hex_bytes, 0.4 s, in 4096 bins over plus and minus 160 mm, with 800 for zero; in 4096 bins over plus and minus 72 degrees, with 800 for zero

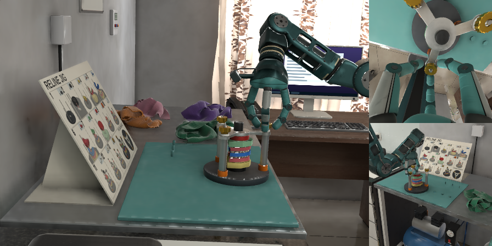R 213 254 1112, 0 100 0, 25 0 97, 35, tips 0 -26 152, 22 13 152, -22 13 153. Base. Camera 400, 1 23 97, 100 -3 0

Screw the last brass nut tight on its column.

800800800801802816D7B8008468027C97E68018407DC7FF800800800
